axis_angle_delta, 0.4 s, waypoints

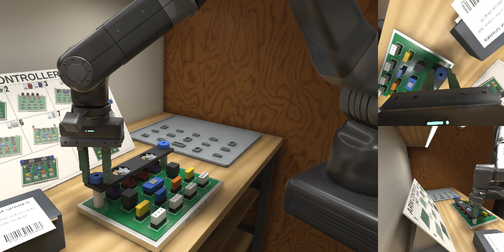R 397 461 92, 0 1 -100, 57 82 0, 29. Base. Camera -105 638 375, 73 -61 -32, -63 -78 4

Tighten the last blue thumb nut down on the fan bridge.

position: 0.0 -0.1 -0.1; rotation: 0.00 0.00 -1.00 49.4; gripper: 0.0
base: 0.0 0.0 0.0
